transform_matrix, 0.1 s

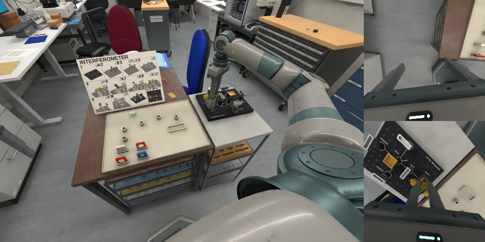R 574 -505 870, 0 0 -100, -33 95 0, 24. L 561 330 937, 0 0 -100, -1 -100 0, 128. Camera 123 -40 1339, 58 -34 -74, -50 -86 0
right matrix: -0.945 -0.326 0.000 0.574 -0.326 0.945 -0.004 -0.505 0.001 -0.004 -1.000 0.870; gripper: 0.024
left matrix: 1.000 -0.006 0.000 0.561 -0.006 -1.000 0.001 0.330 0.000 -0.001 -1.000 0.937; gripper: 0.128

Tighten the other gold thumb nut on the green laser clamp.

right matrix: -0.946 -0.325 -0.001 0.574 -0.325 0.946 -0.003 -0.505 0.002 -0.003 -1.000 0.870; gripper: 0.039
left matrix: 1.000 -0.006 0.000 0.561 -0.006 -1.000 0.000 0.330 0.000 0.000 -1.000 0.937
